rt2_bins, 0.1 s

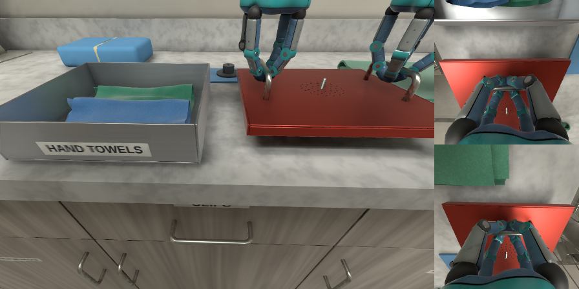R 444 -260 73, 0 0 -100, -69 72 0, 0, tips 0 -7 121, 4 0 121, 0 6 121, -6 0 122. L 450 -69 73, 0 0 -100, 72 69 0, 0, tips 0 7 121, 4 0 122, 0 -5 122, -6 0 122. Base. Head 0 39. Camera 163 0 166, 78 0 -63, 0 -100 0

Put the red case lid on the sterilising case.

0 128 133 137 128 128 128 255 128 129 127 126 128 126 128 127 126 129 128 126 128 133 137 128 128 128 255 128 127 127 127 128 127 128 129 127 129 128 127 128 128 128 128 128
